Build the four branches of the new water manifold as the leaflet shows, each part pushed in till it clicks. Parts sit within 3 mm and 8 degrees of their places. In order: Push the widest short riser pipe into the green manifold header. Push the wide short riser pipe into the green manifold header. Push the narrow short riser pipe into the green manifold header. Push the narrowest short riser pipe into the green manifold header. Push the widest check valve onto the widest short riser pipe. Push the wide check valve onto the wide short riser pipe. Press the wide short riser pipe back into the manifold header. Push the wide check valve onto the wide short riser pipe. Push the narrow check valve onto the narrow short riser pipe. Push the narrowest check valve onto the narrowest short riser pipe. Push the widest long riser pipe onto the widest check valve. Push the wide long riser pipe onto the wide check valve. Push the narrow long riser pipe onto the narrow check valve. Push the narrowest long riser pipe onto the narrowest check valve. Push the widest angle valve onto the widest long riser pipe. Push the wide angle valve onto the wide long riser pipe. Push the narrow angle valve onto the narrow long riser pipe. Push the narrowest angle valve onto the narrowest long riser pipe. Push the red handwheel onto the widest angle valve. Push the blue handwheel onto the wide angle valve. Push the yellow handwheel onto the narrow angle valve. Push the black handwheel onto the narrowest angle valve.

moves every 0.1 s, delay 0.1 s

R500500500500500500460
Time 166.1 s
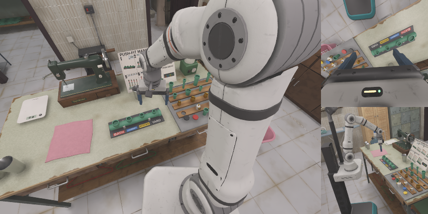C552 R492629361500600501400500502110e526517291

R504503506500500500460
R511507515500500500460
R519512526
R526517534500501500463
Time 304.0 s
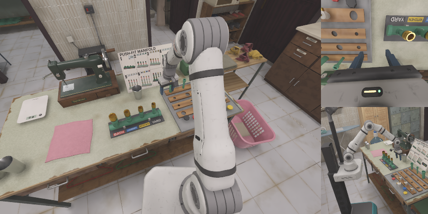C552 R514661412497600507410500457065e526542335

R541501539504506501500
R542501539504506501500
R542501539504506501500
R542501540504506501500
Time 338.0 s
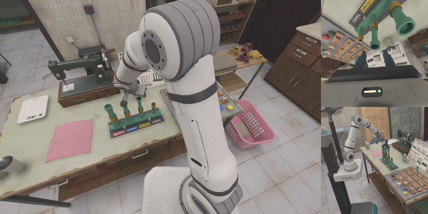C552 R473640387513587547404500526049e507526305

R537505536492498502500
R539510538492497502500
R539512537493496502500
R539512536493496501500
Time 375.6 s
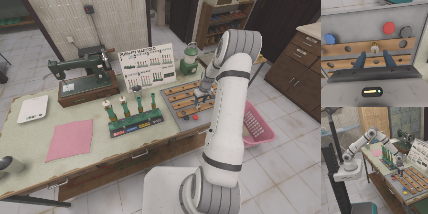C552 R568682404500600500406500465052e554552344

R499519501
R499519500
R500517500
R500516500
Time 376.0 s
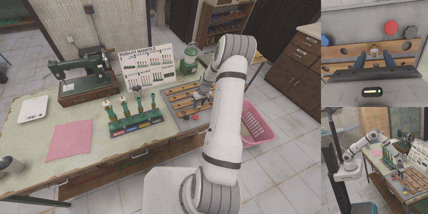C552 R567690404500600500406500465052e555556348

R500510500
hold
hold
R500499500500500500465
hold
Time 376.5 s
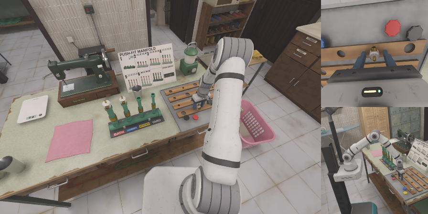C552 R567694404500600500406500465052e555559349

hold
hold
hold
hold
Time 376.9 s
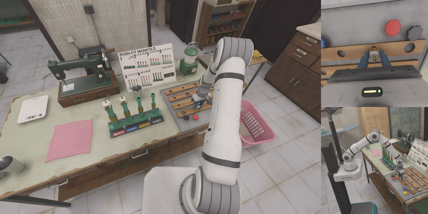C552 R567694404500600500406500465029e555559349

hold
hold
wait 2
R500488499500500501500
R499475499
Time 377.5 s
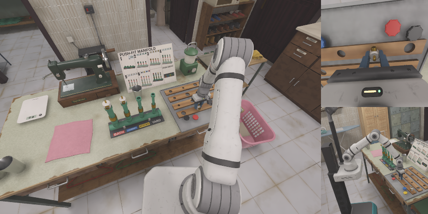C552 R567693404500600500406500465027e555559349

R494463498
R486459496
R477458495
R469459493
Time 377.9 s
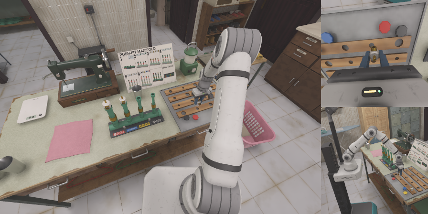C552 R563678403500600500406500465027e553550343

R464461491
R462463491
R461464491
R461465491
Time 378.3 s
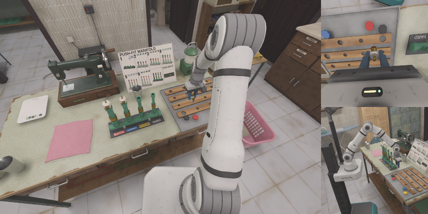C552 R548662400500600500406500465027e544539334

R460466490
R459467490
R457468490
R456470490
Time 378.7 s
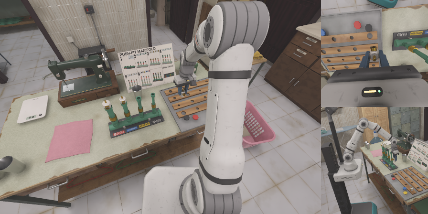C552 R531648396500600500406500465027e536531324

R455473490
R454475490
R453479489
R451481489
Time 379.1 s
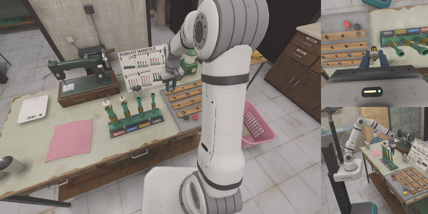C552 R512637392500600500406500465027e529527316

R450485489
R449488489
R449491489
R449494488
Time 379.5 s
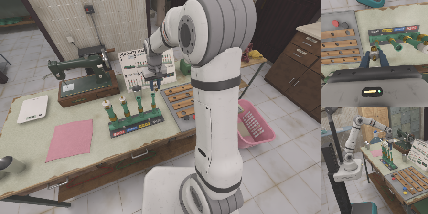C552 R491631388500600500406500465027e521525312

R452499489
R459504490
R473511494
R486515497
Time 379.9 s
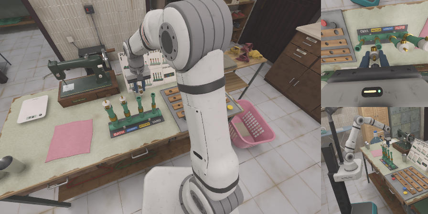C552 R473631383500600500406500465027e514527311

R495511499500500500500
hold
hold
hold
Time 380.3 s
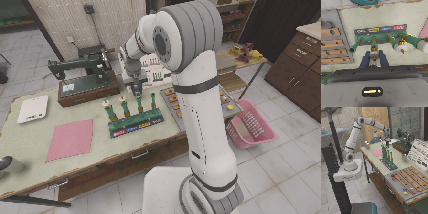C552 R470635383500600500406500465027e511529313

hold
R500501500
R500502500
R500504500500501500500
R500506500
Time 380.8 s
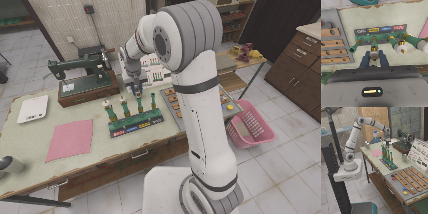C552 R470636383500600500406500465027e511529313

R499506501500501500500
R499506501
R500506500
R500506499
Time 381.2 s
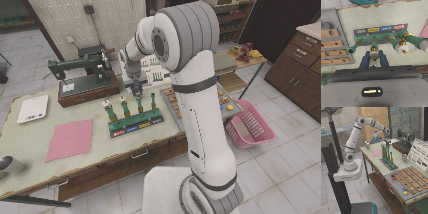C552 R470638383500600500406500467027e510530314

R500505500
R500505500
R500506500
R500505500
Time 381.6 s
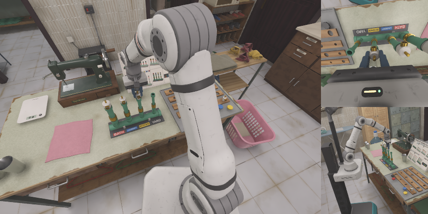C552 R470640383500600500406500467027e510530315

R500505500
R500506500
R500507500
R500508500
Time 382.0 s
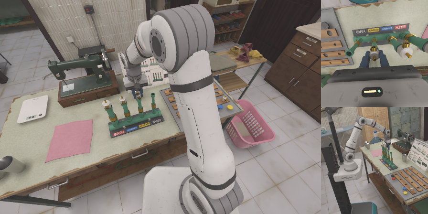C552 R470642384500600500406500467027e509531316

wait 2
R500503500
R500500500
R500499500
hold
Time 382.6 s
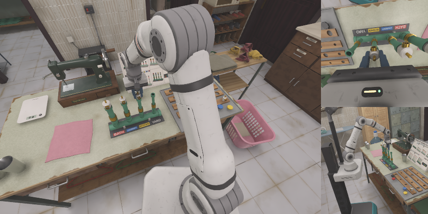C552 R470642383500600500406500467027e509531316

hold
R500499500500500500515
R500499500500500500510
hold
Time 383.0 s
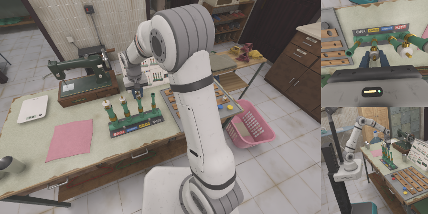C552 R470642383500600500406500467032e509531316

hold
R500493499500500500511
R500481499
R504472501
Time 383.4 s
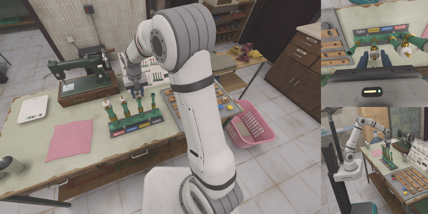C552 R470640383500600500406500467039e509531315

R511469503
R522476506
R535486509
R545497512
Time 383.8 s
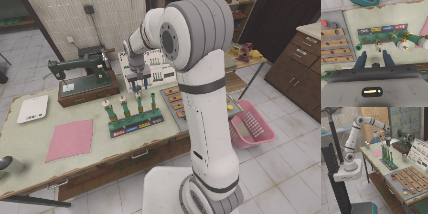C552 R476629385500600500406500467047e514527311

R551505514
R552511514
R551514514
R550516513
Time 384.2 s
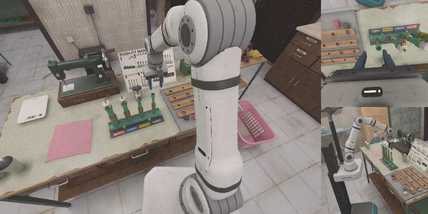C552 R497632390500600500406500467047e522526313

R550517514
R550518514
R550518514
R550518513
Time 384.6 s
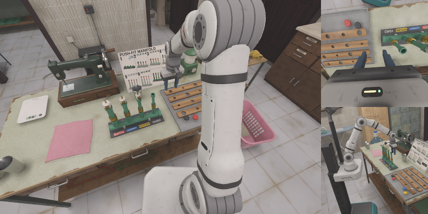C552 R518639396500600500406500467047e529528318

R550518513
R550518513
R550518514
R550518514
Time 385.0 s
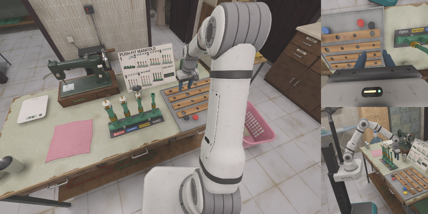C552 R539646401500600500406500467047e537532325

R550518514
R550518514
R550518514500499500500
R550518513
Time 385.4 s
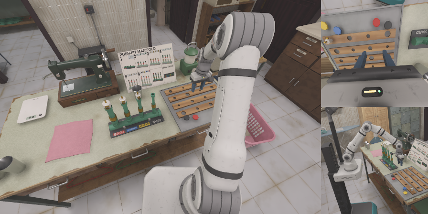C552 R560654407500600500406500466047e547538332

R550518513
R550518514
R550518514
R550519514
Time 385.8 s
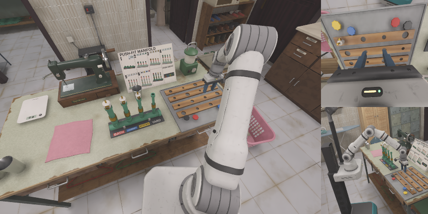C552 R581662413499600499406499466047e558547339

R550519513
R549519514
R549520514
R546522513
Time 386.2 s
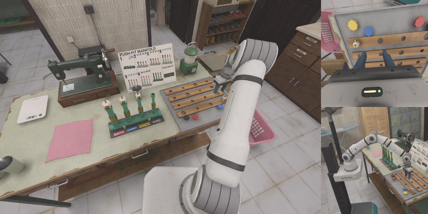C552 R602670418499600499406499466047e570559345

R542524512
R532524509
R520523505
R509517502
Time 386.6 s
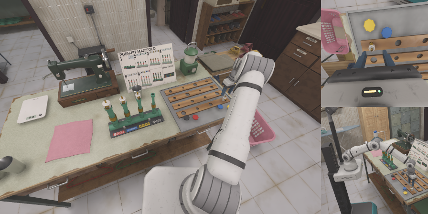C552 R617680422499600499406499466047e579575349

R503508501
hold
hold
hold
R499507500501499500500
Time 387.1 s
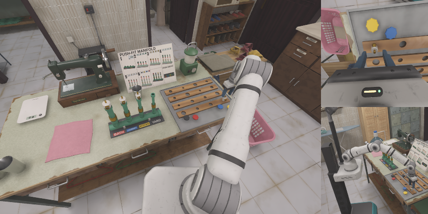C552 R619683422500600500406500466047e581579350

R499514501
R499518501
R500517501
R499517500
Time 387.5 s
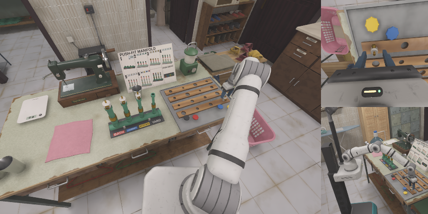C552 R619688423500600500406500465047e581581351

R500515499
R500510500
hold
hold
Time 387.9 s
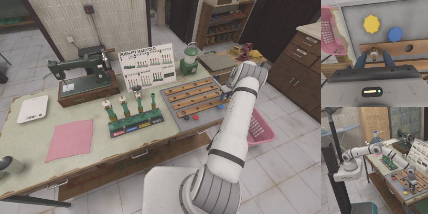C552 R619694423500600500406500465047e582585352

R500499500500500500465
hold
hold
hold
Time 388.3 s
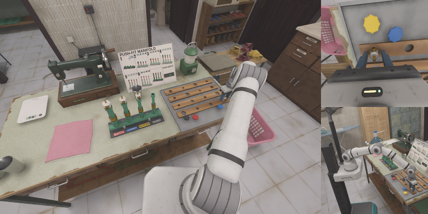C552 R619694423500600500406500465036e582585352

hold
hold
hold
hold
R500486499
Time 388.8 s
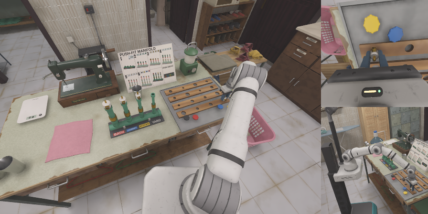C552 R619694423500600500406500465023e582585352

R498473499
R491464497
R481464495
R469465492
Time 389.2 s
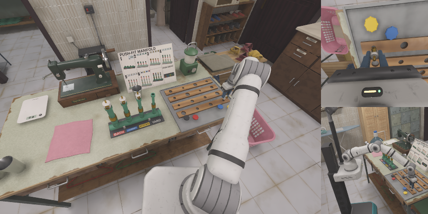C552 R617685423500600501406500465023e580579351

R458468488
R452472486
R450475486
R450476487
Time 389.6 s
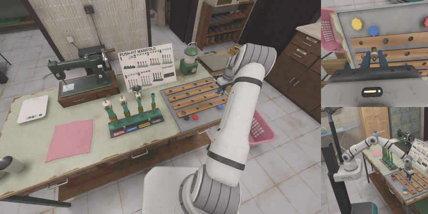C552 R602672419500600501406500465023e571562346

R450477487
R449477486
R449477486
R450477486
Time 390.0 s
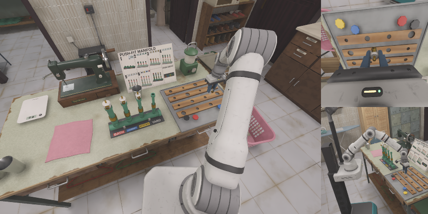C552 R581662413500600501406500465023e559548340

R450477487
R450477487499500500500
R450477487
R450477486
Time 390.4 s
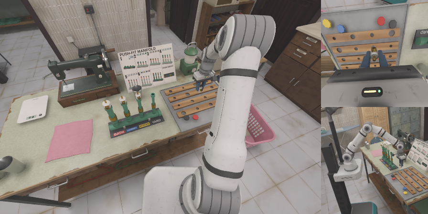C552 R560653408500600500406500465023e548539333

R450477486
R450477487
R450477487
R450477487
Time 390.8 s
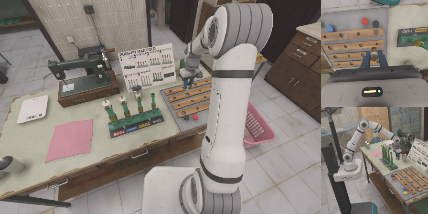C552 R539643403501600500406501465023e538532325

R449478487
R449479486
R448481486500500500500
R448484486
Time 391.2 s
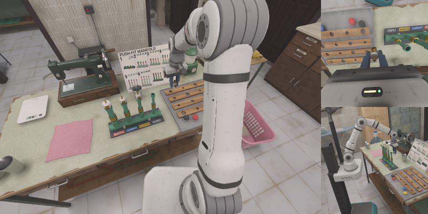C552 R517634398500600500406501465023e530527318

R448488487
R454498488
R462508490
R476517494
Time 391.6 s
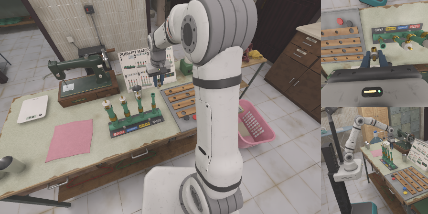C552 R496629392501600500406501465023e522526314

R489519497
R497513500
R500505500
hold
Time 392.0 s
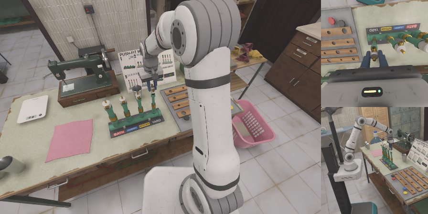C552 R490636390500600500406500465023e518528316

hold
hold
R500502500
R501505500500499500500
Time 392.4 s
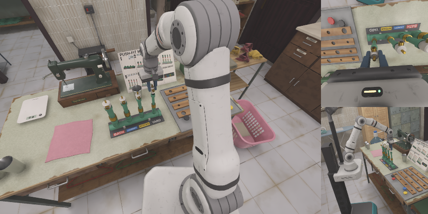C552 R490636391500600500406500465023e518528316

R501506500500498500500
R501506500
R500505499
R500505499
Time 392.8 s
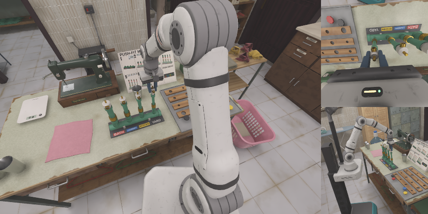C552 R490639391500600500407500463023e518529317

R500505500
R500506500
R500507500
R500506500
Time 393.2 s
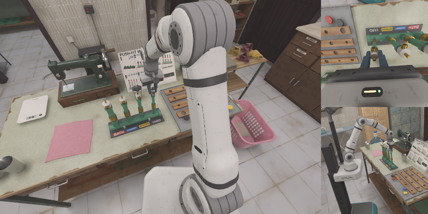C552 R490641391500600500407500463023e518530318

R500505500
R500505500
R500507499
R500507499
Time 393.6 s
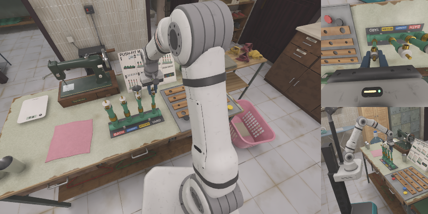C552 R490642391500600501407501463023e517530319

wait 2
R500503499
R500500499
R500499499
hold
